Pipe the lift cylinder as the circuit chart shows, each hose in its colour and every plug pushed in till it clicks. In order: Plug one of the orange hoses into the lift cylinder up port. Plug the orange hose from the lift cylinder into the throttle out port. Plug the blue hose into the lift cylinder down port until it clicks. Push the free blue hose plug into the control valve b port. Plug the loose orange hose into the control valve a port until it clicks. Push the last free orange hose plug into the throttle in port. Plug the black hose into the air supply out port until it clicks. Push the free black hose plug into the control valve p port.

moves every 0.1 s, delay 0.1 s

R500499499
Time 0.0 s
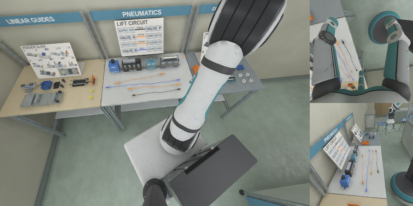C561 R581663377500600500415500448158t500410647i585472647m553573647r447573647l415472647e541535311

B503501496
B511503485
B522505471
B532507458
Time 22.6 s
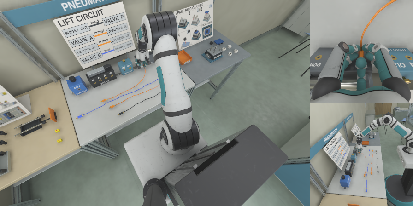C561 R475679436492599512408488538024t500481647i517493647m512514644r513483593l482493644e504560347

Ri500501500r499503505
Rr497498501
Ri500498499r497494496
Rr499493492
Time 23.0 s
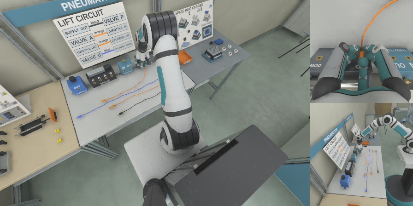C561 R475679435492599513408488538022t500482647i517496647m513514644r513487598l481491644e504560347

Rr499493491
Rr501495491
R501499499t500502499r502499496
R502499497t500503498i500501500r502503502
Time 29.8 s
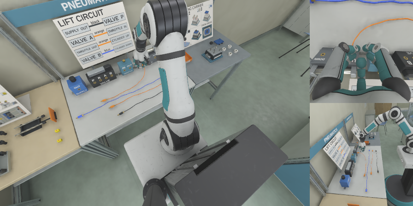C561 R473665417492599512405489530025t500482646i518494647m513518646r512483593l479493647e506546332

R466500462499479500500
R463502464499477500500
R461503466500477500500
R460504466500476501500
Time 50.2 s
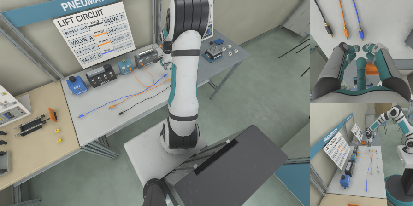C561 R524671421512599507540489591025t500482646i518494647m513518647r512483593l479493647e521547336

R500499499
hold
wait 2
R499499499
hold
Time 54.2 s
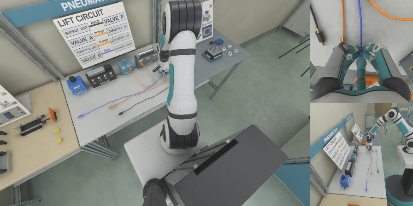C561 R519683418509599510515489598018t500481646i517495647m508507645r512483593l490495645e519550340

R499473506500481500500t500501500
R498480507500478500500
R499487508500476499500
R499492509500476500500
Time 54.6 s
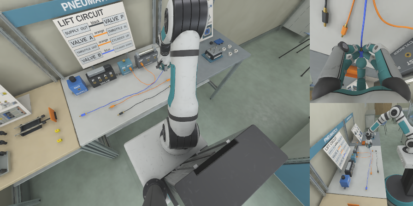C561 R518673421506599512484489598018t500481646i517495647m508507645r512483593l490495645e519546335

R499495509500476500500
R499497508500476500500
R499498508500476500500
R499499508500476500500
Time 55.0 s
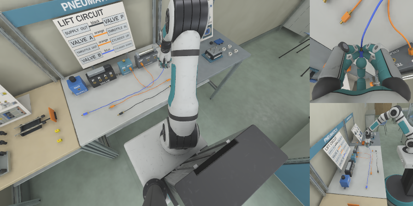C561 R517671425502599514453489588018t500481646i517495647m508507645r512483593l490494645e520547335

R498500509500476500500
R497501511500476500500
R496503513501477500500
R493505517501478500500
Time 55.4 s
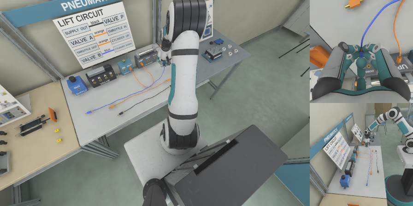C561 R516672430497599513422489561018t500481646i517495647m508507645r512483593l490494645e521549339

R491509520500482500500
R489511523500487500500
R488511522500492500500
R487510520
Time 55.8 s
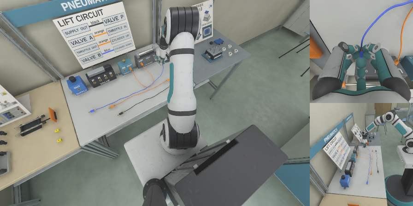C561 R511676440494599512409489540018t500481646i517495647m508507645r512483593l490494645e520557346

R489507517
R492504514501500500500
R494501510
R496500506
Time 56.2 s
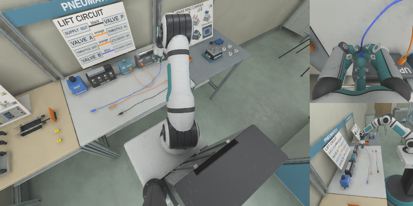C561 R507679447493599512408489539018t500481646i517495647m508507645r512483593l490494645e518564352

R498499502
hold
hold
hold
Rm489491492l512507492
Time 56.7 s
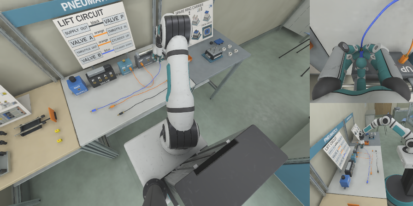C561 R506679448493599512408489539018t500481646i517495647m508507645r512483593l490494645e517566353

hold
hold
hold
Rm490491492
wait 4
R499499500500499500500
R498499501
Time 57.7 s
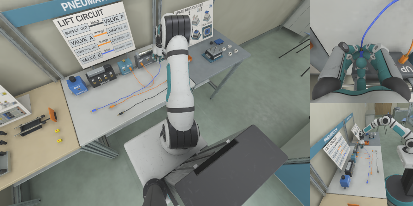C561 R506679448493599512408489539018t500481646i517495647m508507645r512483593l490494645e517565353

R497499503500499501500
R497498504500498501500
R497499504
R496499504
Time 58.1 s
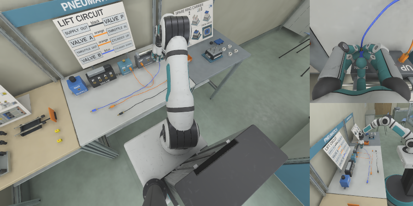C561 R505679450492599512408489537018t500481646i517495647m508507645r512483593l490494645e517567354

R497499503
R499498502
hold
hold
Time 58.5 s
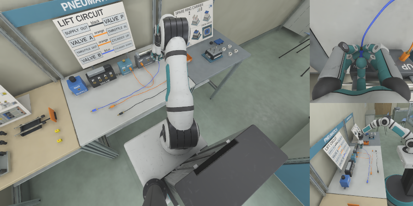C561 R503679451492599511408489536017t500481646i518494647m508506645r512483593l491493645e516568355

hold
R499499501
R498498502
R498498504
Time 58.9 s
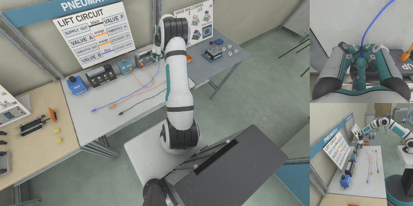C561 R503679452492599511408489536017t500481646i518494647m508506645r512483593l492493645e516569355

R497498505t500501500
R497497505t500504499i498501499
R497497505t500506499i497502499
R497497505t500507497i496503498r499501502
